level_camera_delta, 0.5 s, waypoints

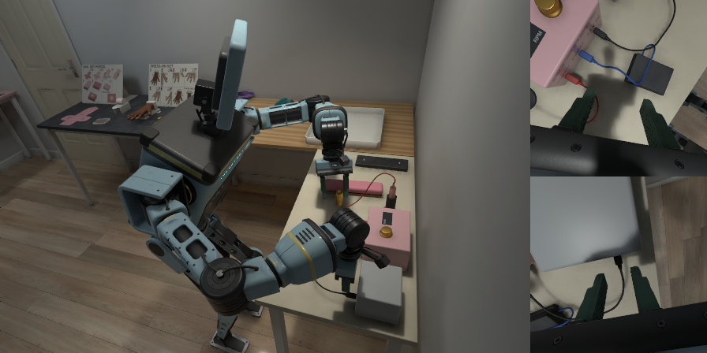R 138 755 535, 1 100 0, -35 1 -94, 32. L 155 679 818, 0 95 -33, -100 0 0, 59. Base. Camera 1649, -7 58 81, 99 11 0

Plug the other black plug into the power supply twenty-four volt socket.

R462449523497497492516 L488479552503475502509 B500500500
